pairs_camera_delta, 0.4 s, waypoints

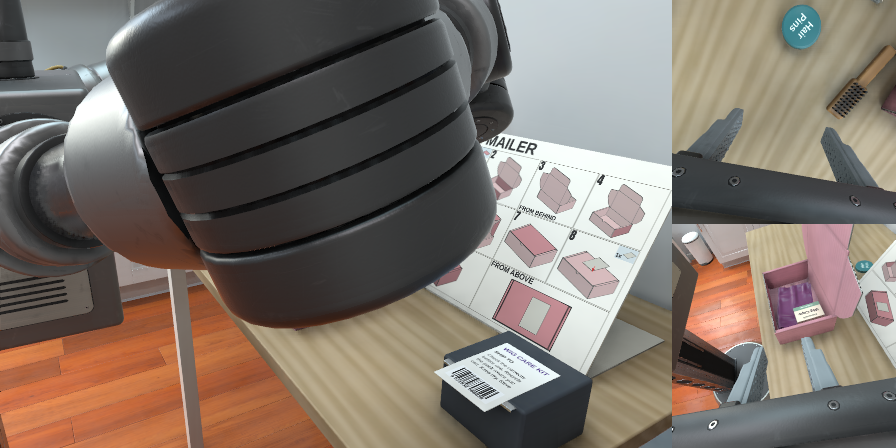R 31 -38 620, -35 34 87, 89 -15 42, 40. L 51 -93 1186, 14 96 23, -73 25 -63, 88. Base. Camera 425, 0 -94 -34

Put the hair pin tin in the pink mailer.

R: position x=+0 y=+0 z=+0 | L: position x=+73 y=+60 z=-66 rotation rx=-1.2 ry=-5.7 rz=-1.0 | base forward=+0 left=+0 turn_left=+0.0
